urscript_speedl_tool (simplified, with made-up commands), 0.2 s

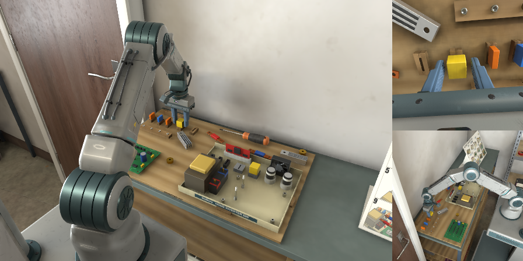R -78 660 1002, 0 100 0, -87 0 50, 42. Base. Camera 702, -1 57 82, 100 2 0

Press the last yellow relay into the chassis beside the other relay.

speedl(in_tool([0.000, 0.000, 0.000, 0.00, 0.00, 0.00]), a=5)
rq_move(158)
set_base([0.000, 0.000, 0.00])
